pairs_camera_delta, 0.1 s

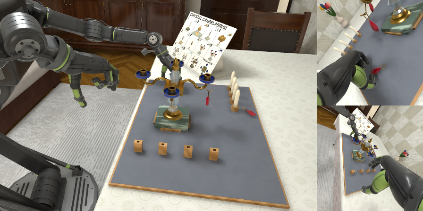R -151 -30 615, 11 76 64, 68 -53 51, 70, tips 15 4 124, 24 89 125, 6 89 125, -10 40 66, -21 39 60. L 59 -107 1213, 0 85 53, -82 -30 49, 21, tips 17 -22 106, 17 -72 107, 6 -43 75, -10 -40 66, -21 -39 60. Base. Camera 616, 1 -84 -54

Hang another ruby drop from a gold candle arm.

R: position x=+0 y=+0 z=+0 grip=-1 thumb thumb_x=+0 thumb_y=+0 thumb_z=+0 ring ring_x=+0 ring_y=+0 ring_z=-1 little little_x=+0 little_y=+0 little_z=+0 | L: position x=+2 y=+7 z=+5 rotation rx=-0.4 ry=+0.2 rz=-0.4 grip=+1 thumb thumb_x=+1 thumb_y=+0 thumb_z=+0 index index_x=+0 index_y=+0 index_z=+0 middle middle_x=+0 middle_y=+0 middle_z=+0 ring ring_x=+0 ring_y=+0 ring_z=+0 little little_x=+0 little_y=+0 little_z=+0
